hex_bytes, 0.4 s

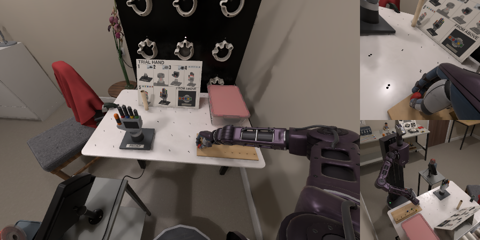R 100 585 388, -26 96 -11, -38 0 93, 10, tips 13 27 105, 20 48 106, 6 52 105, -8 34 52, -18 33 47. Base. Head -14 46. Camera 613, 0 72 70, 100 0 0

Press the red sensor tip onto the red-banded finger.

9B282A61B800800800FFF8008008008008008008008008008017FF7EE7FE8017ED800800800800800
